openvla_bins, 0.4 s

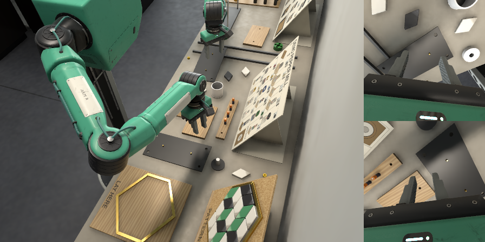R 67 25 1111, 16 72 68, -74 54 -39, 32. L 147 -308 1339, 10 64 77, -88 42 -23, 61. Base. Camera 975, -10 -64 -77

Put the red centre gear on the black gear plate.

160 179 92 129 170 170 73 128 128 128 128 128 128 141 128 128 128
